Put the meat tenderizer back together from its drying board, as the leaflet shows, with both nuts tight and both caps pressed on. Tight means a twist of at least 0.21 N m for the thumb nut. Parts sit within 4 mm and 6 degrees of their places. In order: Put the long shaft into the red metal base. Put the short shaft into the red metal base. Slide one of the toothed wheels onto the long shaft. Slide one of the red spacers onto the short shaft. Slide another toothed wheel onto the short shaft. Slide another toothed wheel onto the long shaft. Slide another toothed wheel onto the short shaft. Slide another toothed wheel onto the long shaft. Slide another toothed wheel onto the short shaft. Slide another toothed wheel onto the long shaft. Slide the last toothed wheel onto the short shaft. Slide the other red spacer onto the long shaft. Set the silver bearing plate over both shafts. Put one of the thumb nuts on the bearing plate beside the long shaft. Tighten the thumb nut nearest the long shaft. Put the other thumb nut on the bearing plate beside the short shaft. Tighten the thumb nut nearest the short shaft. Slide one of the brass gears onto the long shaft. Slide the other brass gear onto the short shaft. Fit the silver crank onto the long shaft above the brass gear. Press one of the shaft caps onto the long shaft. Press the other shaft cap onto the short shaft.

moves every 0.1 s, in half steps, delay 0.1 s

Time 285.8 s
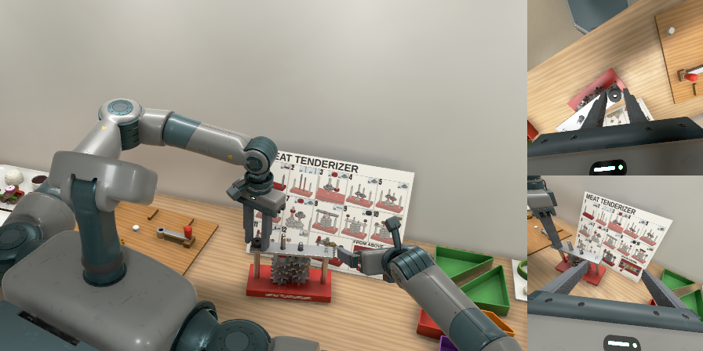C534 R570737523486555583599500516128e601695385 L505758549500600500413500548038e422682568

L498498499500350500500
L498498499500350500500e505482495
L498498499500354500500
L496498499500378500500
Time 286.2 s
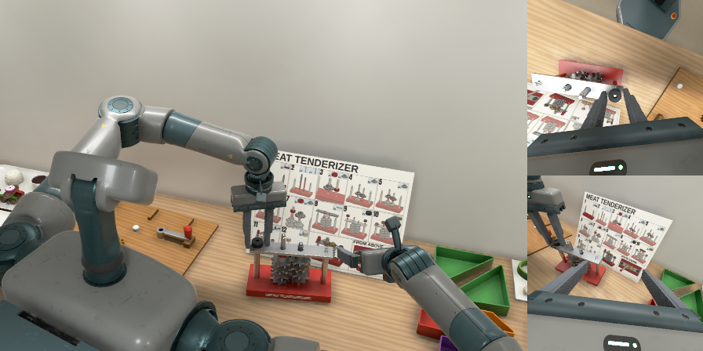C534 R570737523486555583599500516128e601695385 L505758549500600499405500470038e422680568

L498496499500410500500
L496496499500448500500
L496498501500474500500
hold
